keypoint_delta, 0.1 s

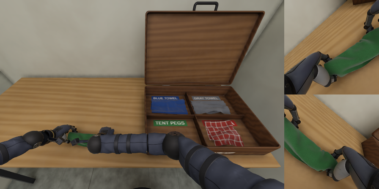R -215 673 293, -7 100 -1, -3 1 100, 26, tips 16 29 123, 23 68 125, 6 72 124, -9 40 60, -21 39 54. L -419 672 305, 5 100 -2, -13 -2 -99, 30, tips 16 -28 123, 24 -73 125, 6 -74 124, -10 -40 61, -21 -40 54. Base. Head 0 45. Camera 687, 0 71 71, 100 0 0

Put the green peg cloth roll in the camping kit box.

R500501500499500509500500489t500504499i500495500m500494500r500500498l500500498 L500500500501500510498500490t500494499i500506500m500503500r500500498l500500499 B500500500
